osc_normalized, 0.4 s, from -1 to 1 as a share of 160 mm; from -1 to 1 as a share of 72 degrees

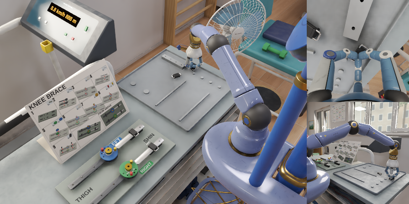R 572 -320 19, 0 0 -100, -19 -98 0, 3, tips 0 -9 132, 8 5 132, -8 5 132. Base. Camera -133 875 1138, 44 -53 -72, -76 -65 1

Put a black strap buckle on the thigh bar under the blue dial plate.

[0.007, 0.075, 0.001, -0.002, -0.002, 0.073, 0.95, 0.000, 0.000, 0.000, 0.000, 0.000, 0.000, -0.002, 0.001, 0.006, 0.000, 0.000, 0.000]
